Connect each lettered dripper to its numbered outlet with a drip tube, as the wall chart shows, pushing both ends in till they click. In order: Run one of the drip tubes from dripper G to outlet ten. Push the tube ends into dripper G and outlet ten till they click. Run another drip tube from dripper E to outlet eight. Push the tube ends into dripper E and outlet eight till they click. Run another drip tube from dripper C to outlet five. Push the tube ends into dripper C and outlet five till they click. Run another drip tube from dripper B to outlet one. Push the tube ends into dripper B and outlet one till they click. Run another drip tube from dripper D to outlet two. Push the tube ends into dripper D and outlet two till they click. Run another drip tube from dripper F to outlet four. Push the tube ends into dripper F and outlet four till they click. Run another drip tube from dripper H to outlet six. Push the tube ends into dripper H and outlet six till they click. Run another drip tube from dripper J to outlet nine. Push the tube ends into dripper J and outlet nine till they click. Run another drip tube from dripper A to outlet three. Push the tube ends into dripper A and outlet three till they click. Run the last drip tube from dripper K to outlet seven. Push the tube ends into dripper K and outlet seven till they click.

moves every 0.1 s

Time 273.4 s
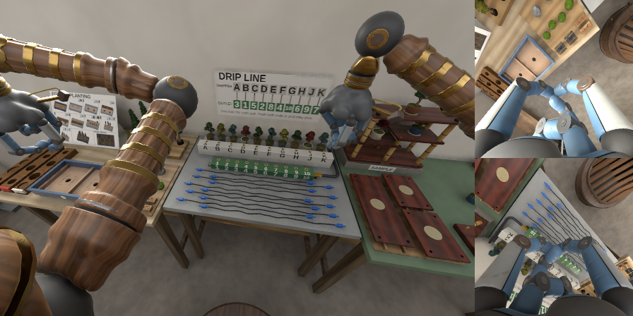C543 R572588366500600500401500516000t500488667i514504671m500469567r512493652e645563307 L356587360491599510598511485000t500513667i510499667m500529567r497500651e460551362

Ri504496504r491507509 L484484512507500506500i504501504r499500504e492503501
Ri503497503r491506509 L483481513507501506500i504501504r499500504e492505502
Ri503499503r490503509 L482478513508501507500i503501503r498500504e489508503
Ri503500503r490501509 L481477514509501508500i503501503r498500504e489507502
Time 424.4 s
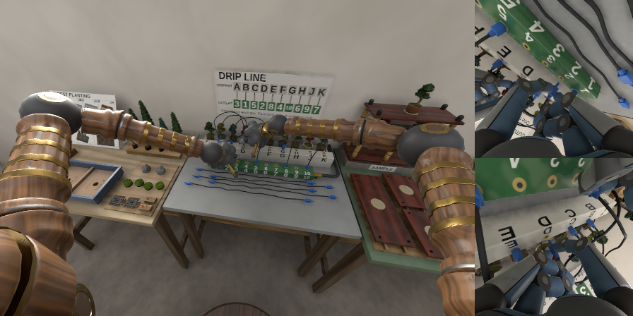C543 R509646446458569558459428556000t500532624i511500674m500473567r483500677e611567334 L486654423515569571487572432000t500467625i515500676m500527567r486498676e387556350

hold
hold
R501500498
hold
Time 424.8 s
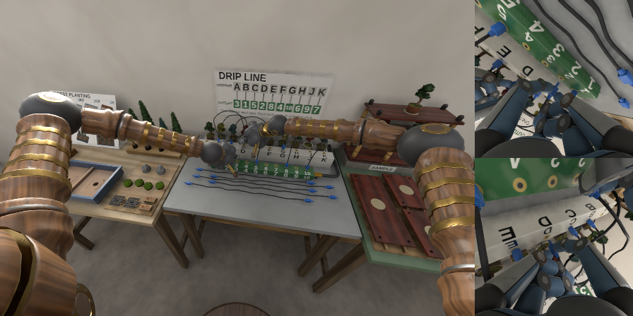C543 R509647445458569558460428556000t500532625i511500674m500473567r483501677e611567334 L486654423515569571487572432000t500467625i515500676m500527567r486498676e387556350

hold
hold
hold
hold
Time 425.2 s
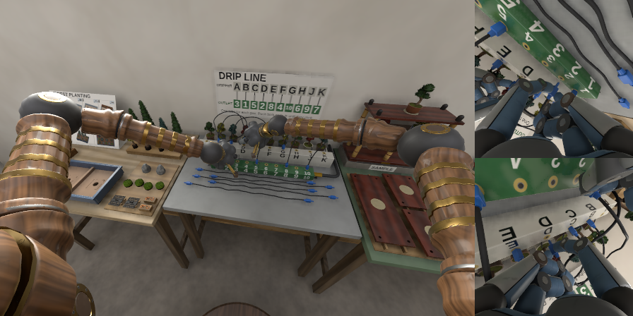C543 R509647445458569558459428556000t500533624i511500674m500473567r483501677e611567334 L486654423515569571487572432000t500467625i515500676m500527567r486498676e387556350

hold
hold
hold
hold
R499502498503500497500 L501504500
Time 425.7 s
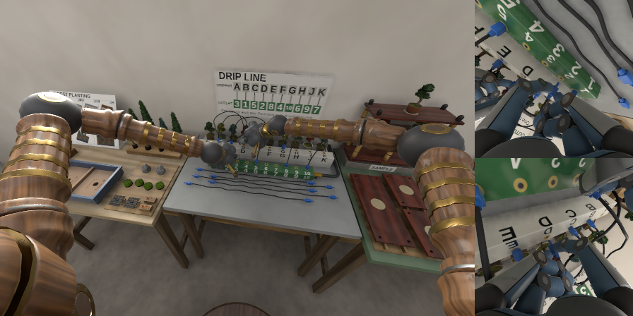C543 R509647445458569558459428556000t500532624i511500674m500473567r483501677e611567334 L486654423515569571487572432000t500467625i515500676m500527567r486498676e387556350

R497505498505500495500 L501509502501500501500
R497506498504500497500 L501508501
R499505499 L501505500
R501504499 L501504499
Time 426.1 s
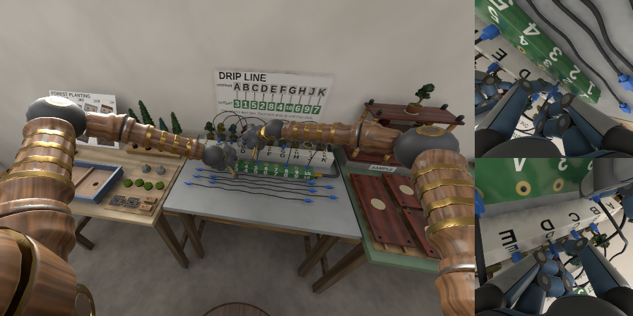C543 R509649445461568562456427553000t500533624i511500674m500473567r483501677e610569334 L487658424514569571486573433000t500467625i515500676m500527567r486498676e388559351

R500504499500500500500 L500503499
L500502499
Le504501502
hold
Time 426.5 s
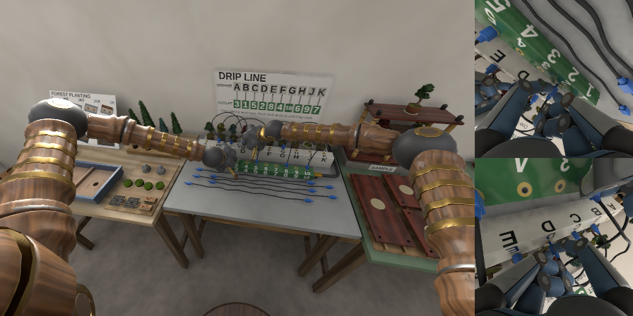C543 R509650446461569562455428553000t500532624i511501674m500473567r483502677e610570335 L487659424514569571486573433000t500467625i515499676m500527567r486497676e388560351

hold
hold
hold
hold
R501501498499500501500 L500500498500500499500
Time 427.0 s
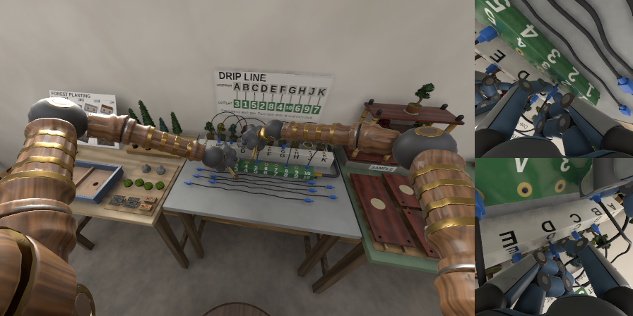C543 R508650446461569562455428553000t500532624i511501674m500473567r483502677e610569335 L487659424514569571486573433000t500467625i515499676m500527567r486497676e388559351

R502502498499500502500 L500501497500500498500
R501503498 L500502498500500498500
R500504498 L500503499
R500505498 L500504500
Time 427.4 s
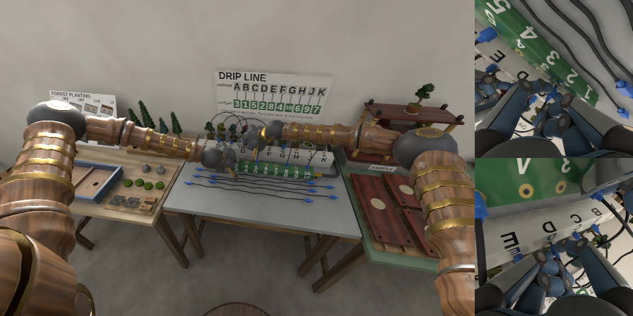C543 R509650446461568561456427553000t500533624i511502674m500473567r483503677e610570335 L486660424516568571488573433000t500467625i515499676m500527567r486497676e387561351

R500505498
R500503498e495501503
R500501498 L501498499
Lt500499496r504500498
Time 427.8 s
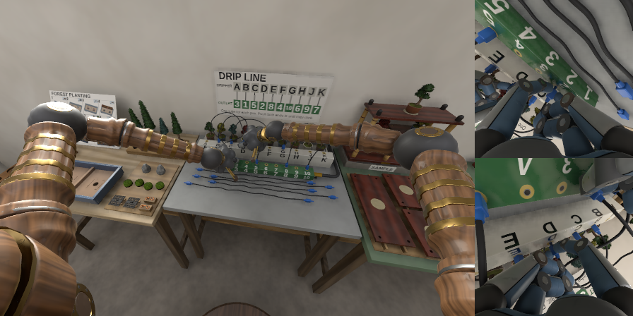C543 R509651445461569561456428553000t500532624i511501674m500473567r483503677e610569335 L486660424516568571488573433000t500467625i515500676m500527567r486498676e387562350

L501498499t500499497
Lt500499496
Lt500499496
hold
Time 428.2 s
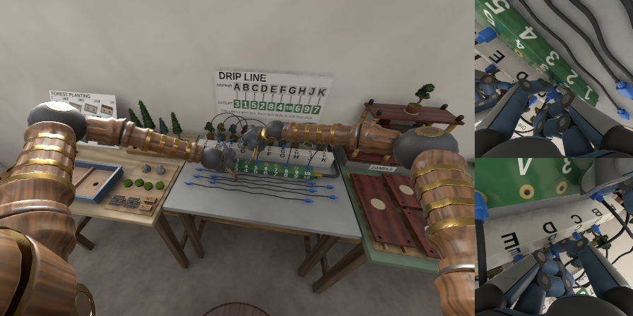C543 R509651445461569561456427553000t500533624i511501674m500473567r483503677e610569335 L486660424516568571488573433000t500467624i515500676m500527567r486498676e387562350

Lt500499495
hold
L501498498
hold
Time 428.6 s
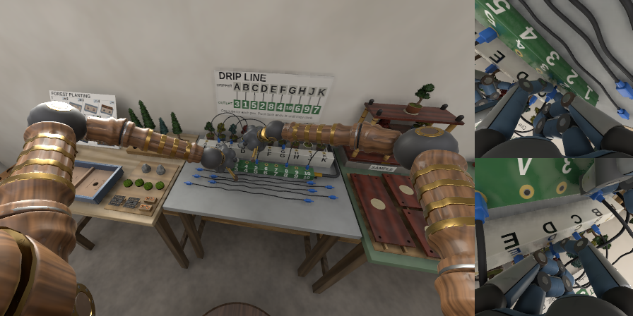C543 R509651445461569561456427553000t500532624i511501674m500473567r483503677e610569335 L487660423516568571488573433000t500468624i515500676m500527567r486498676e387562350

hold
hold
hold
hold
hold
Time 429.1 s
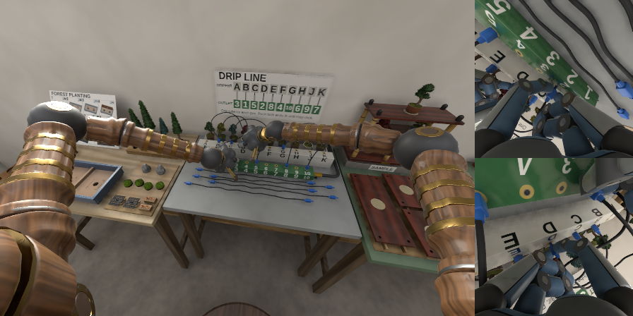C543 R509651445461569561456427553000t500532624i511501674m500473567r483503677e610569335 L487660423516568571488573433000t500468624i515500676m500527567r486498676e387562350

Lt500498497i490500495r510503494
Lt500498498
Lt500498497
Lt500499495
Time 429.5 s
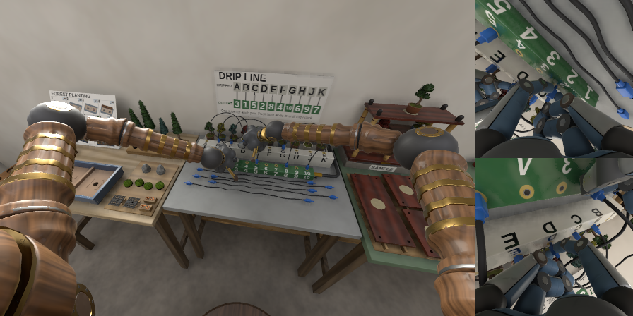C543 R509651445461569561456427553000t500533624i511501674m500473567r483503677e610569335 L487660424516568571488573433000t500467624i514501676m500527567r486499675e387562350

Lt500499496
Lt500499495
hold
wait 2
L500500499499500499500
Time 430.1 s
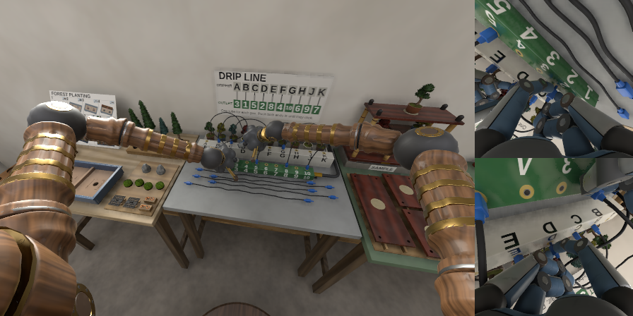C543 R509651445461569561456427553000t500533624i511501674m500473567r483503677e610569335 L487660423516568571488573433000t500468623i514501676m500527567r486499675e387562350

L500500499498500499500
L500501499
L501502500
L501504499
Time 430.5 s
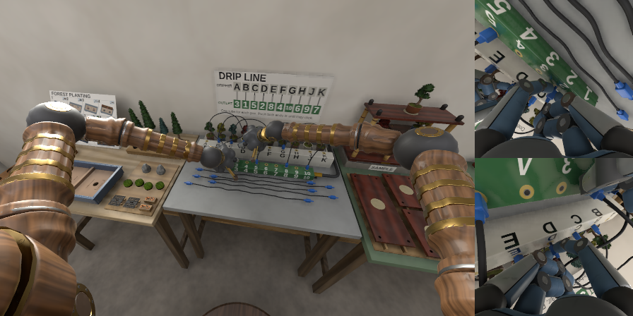C543 R509651445461569561456427553000t500532624i511501674m500473567r483503677e610569335 L486661424516569570488572432000t500468624i514500676m500527567r486498675e386562350

L501504499
L501502500
L501499500e503497502
hold
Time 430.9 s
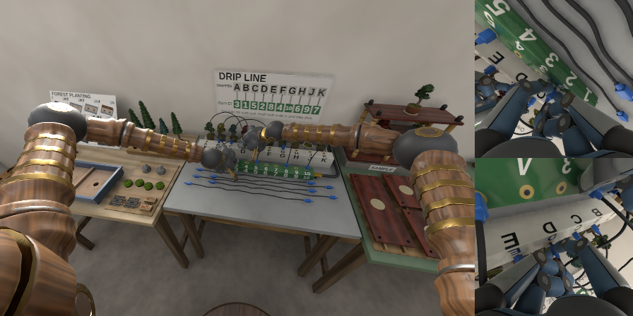C543 R509651445460569561456427553000t500533624i511501674m500473567r483502677e610570335 L487662424516569570488572432000t500468623i514500676m500527567r486499675e387563351

hold
hold
hold
hold
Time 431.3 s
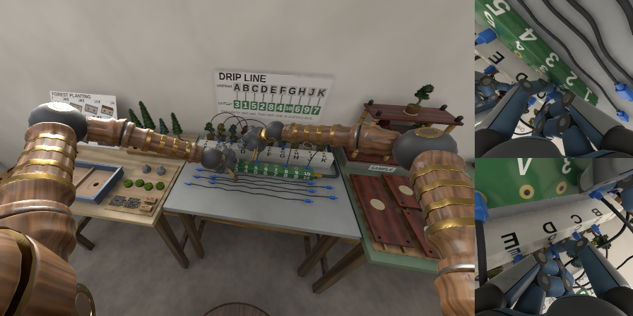C543 R509651445460569561456427553000t500532624i511501674m500473567r483502677e610570335 L487662424516569570488572432000t500468624i514500676m500527567r486499675e387562351

hold
hold
hold
hold
